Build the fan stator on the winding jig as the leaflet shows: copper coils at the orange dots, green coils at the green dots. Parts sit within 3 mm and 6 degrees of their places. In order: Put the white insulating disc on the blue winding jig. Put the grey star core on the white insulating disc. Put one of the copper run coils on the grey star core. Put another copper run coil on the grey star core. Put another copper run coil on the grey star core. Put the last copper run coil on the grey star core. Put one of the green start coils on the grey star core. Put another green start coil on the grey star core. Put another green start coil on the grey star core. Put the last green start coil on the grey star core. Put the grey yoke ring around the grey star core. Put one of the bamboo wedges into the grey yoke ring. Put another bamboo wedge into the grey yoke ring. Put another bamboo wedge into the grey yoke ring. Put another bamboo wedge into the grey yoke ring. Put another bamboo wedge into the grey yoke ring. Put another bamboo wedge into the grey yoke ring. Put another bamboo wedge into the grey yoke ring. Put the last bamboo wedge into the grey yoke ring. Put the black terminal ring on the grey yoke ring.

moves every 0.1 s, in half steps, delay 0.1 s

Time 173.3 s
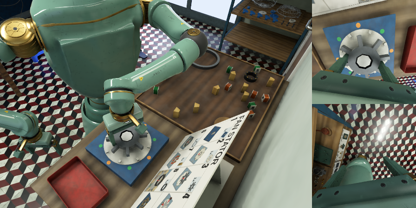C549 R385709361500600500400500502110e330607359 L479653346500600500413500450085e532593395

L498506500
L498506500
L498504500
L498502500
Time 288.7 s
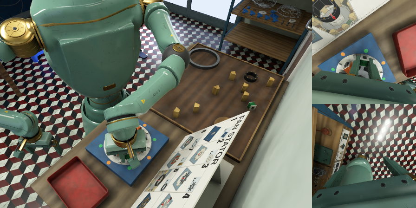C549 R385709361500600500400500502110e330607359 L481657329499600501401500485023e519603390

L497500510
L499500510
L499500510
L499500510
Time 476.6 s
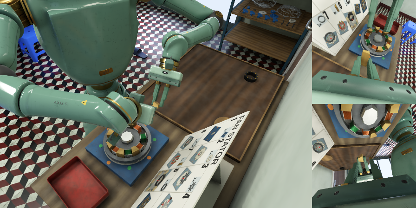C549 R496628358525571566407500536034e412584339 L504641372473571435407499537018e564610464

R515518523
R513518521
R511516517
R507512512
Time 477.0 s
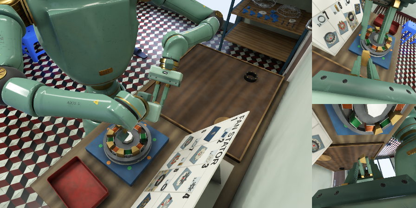C549 R500632363525571565407500536034e415587340 L504641372473571435407499537018e564610464

R504506506
hold
R500498502
R500498502
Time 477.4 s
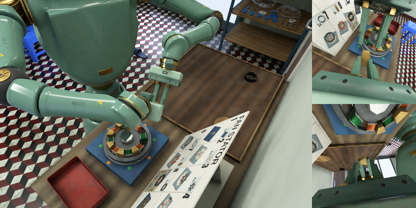C549 R501634364526571565407500536034e416588341 L504641372473571435407499537018e564610464

hold
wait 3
L498500500
hold
hold
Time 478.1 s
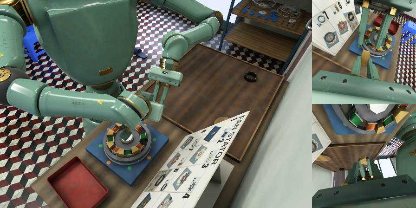C549 R501634364526571565407500536034e416588341 L504641372473571435407499537018e563610464

hold
R500500502
R502502504
R504504506
R506506508
R505506510
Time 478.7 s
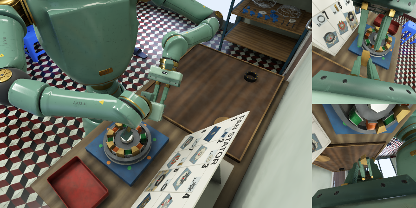C549 R502635365525571565407500536034e417589341 L504641372473571435407499537018e563610464

R503506510
R504506508
R502506506
R500506506e500496500
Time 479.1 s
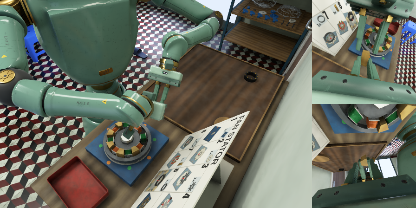C549 R503637367525571565407500536034e417590342 L504641372473571435407499537018e563610464

R500506508
R502504506 L498500502
R502506506
hold
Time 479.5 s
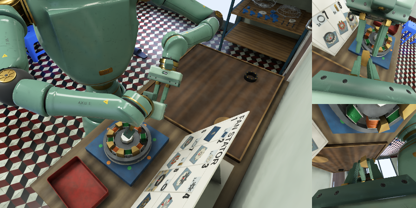C549 R503638368526571565407500536034e417590342 L504641372473571435407499537018e563610464

hold
hold
hold
R500500502500500500492
R500502504500500500483
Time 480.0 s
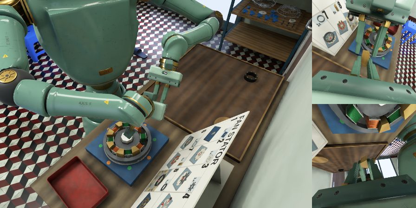C549 R503638368526571565407500536026e418590342 L504641372473571435407499537018e563610464

hold
R500500502
R500500502500500500491
hold
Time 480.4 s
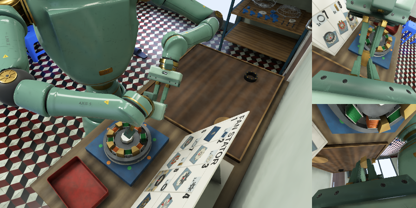C549 R503638369526571565407500536018e418590342 L504641372473571435407499537018e563610464

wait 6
L500498500498500500516
hold
hold
hold
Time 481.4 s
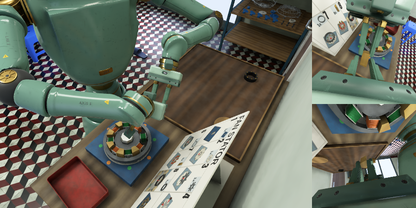C549 R503638369525571565407500536018e418590342 L504641372473570434407500537034e563610464

R500498500
hold
L500496504
L501488510
L505480518
L509476527
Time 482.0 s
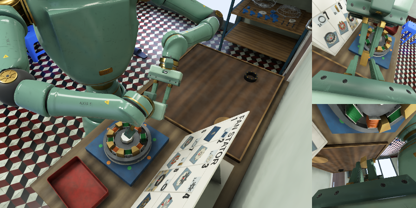C549 R503638369526571565407500536018e418590342 L505639373473570434407500537034e564608466

L514478535504502498500
L520484541508506494500
L524494543515512489500
L526506542519516485500
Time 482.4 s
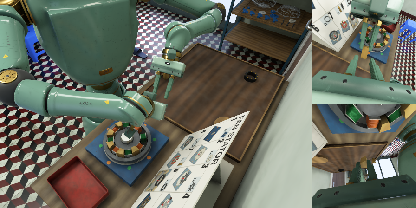C549 R503638369526571565407500536018e418590342 L508636381474573438408501540034e567602472

L530516544523518483500
L529520550525518483500
R500500500500502500500 L529520554525518481500
R498498500500504502500 L531518552523518481500
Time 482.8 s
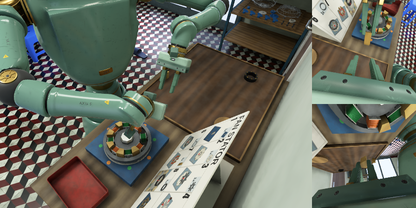C549 R503638369526571565407500536018e418590342 L513638389475584452414504550034e569597474

R496498500500510504500 L531518550525520481500
R498498500500514506500 L531518550525520481500
R498500498499520510500 L529518550525518481500
R498500496499524512500 L529518550523518481500
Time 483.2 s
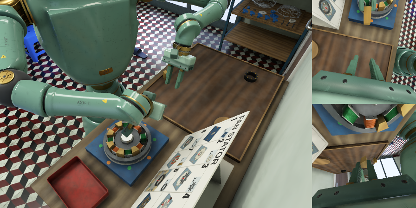C549 R503638368528572563410497544018e415590341 L521642401483594472423505564034e570592477

R496500494499528512500 L529514548521516483500
R496498492499532514500 L528512542521514483500
R496498492497534516500 L524510535519514485500
R495498490497534516500 L520510529517512489500
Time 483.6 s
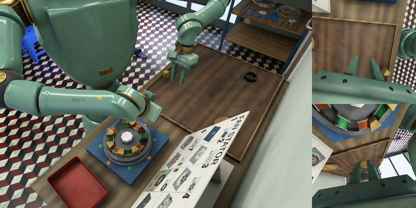C549 R503638367534576556423489562018e411588339 L527645410492599488431503573034e570591477

R494498492499534516500 L517508527513510491500
R494496492499534516500 L513506523510508493500
R494498492499534516500 L511504517508506494500
R494500494499534514500 L509502511506504494500
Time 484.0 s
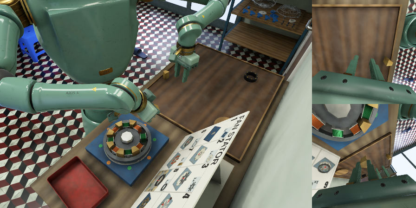C549 R502638365537580547440482578018e409586338 L530647415497600496437501577034e570590478

R494500492499534514500 L506502506
R495498490497534516500
R492498492499534516500
R492498492499534516500
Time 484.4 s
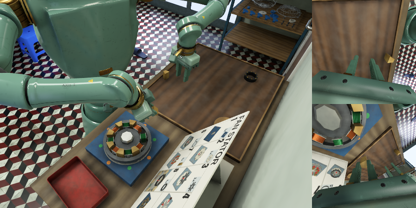C549 R500638363538585535466477591018e407582337 L531647416499600499438500578034e570590478

R493498490499534516500
R492498492497532516500
R492500492497532516500
R492498492499534516500
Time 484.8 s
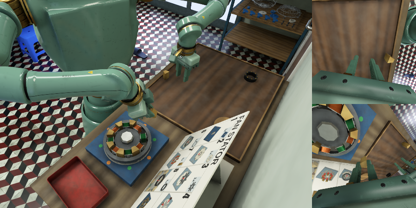C549 R499638361536590525492476597018e408578337 L531647416499600499438500578034e570590478

R492498492499534516500
R492500492497534516500
R492498494497534516500
R492498494499534516500
